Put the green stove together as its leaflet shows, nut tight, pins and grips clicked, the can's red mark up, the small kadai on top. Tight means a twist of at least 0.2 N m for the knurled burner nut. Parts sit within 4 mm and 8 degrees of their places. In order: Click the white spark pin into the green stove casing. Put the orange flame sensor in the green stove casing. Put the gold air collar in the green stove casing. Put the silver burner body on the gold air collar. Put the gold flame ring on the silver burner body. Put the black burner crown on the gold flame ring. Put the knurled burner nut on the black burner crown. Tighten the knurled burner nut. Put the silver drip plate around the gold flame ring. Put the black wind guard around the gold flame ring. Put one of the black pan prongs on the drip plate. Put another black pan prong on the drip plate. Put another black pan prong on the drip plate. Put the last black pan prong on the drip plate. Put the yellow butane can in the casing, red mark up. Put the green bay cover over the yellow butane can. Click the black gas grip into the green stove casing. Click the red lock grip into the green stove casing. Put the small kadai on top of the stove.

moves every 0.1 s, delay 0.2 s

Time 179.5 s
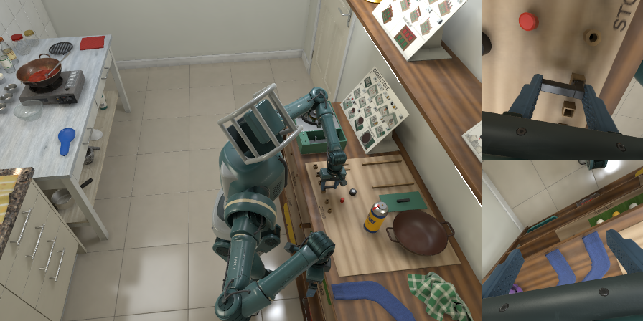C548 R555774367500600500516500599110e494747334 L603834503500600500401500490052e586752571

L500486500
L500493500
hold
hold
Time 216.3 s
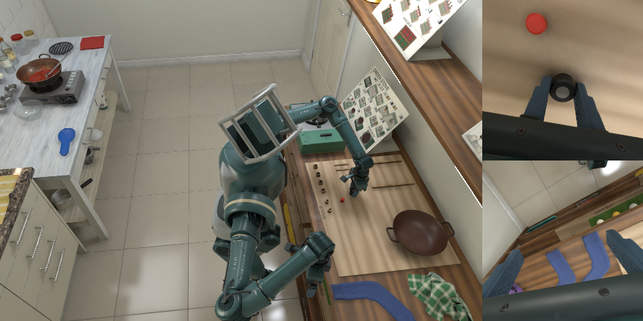C548 R555774367500600500516500599110e494747334 L633842500500600500490500600031e595753556

L500484499
L500485499
L500491500
L500496500
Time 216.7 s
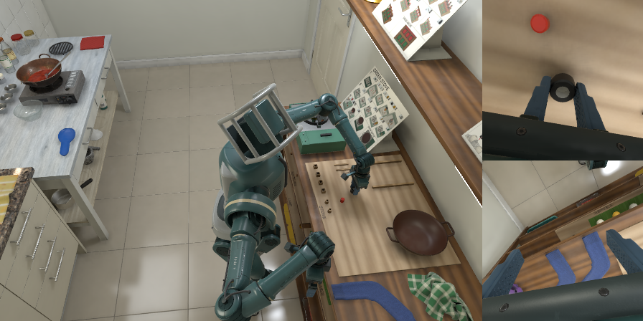C548 R555774367500600500516500599110e494747334 L633836500500600500490500600031e595750557

hold
hold
L498492503
L495484508500502500500
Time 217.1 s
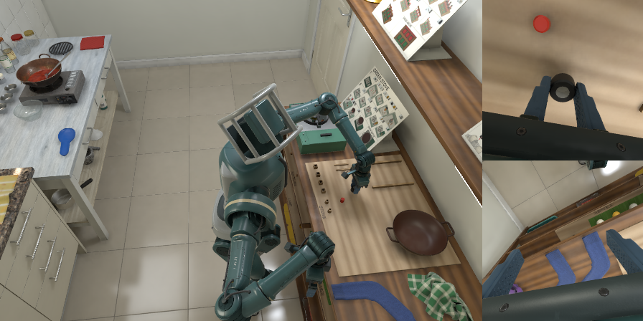C548 R555774367500600500516500599110e494747334 L633835500500600500490500600031e595750557

L485480521500505500500e485485524
L475482534500509500500
L469483543500510500500
L468483547500509501500
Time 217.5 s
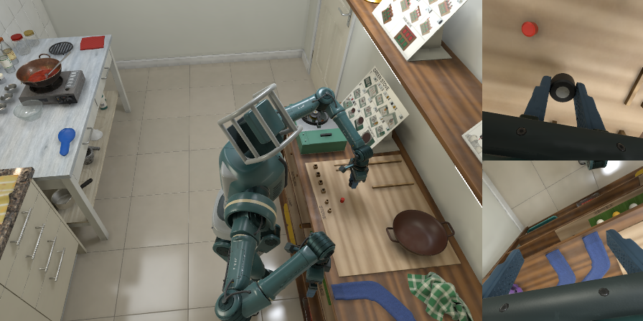C548 R555774367500600500516500599110e494747334 L627828508500600499497501600031e589745567

L469483548501507501500
L470484548501505501500
L470485546501504500500
L470487546
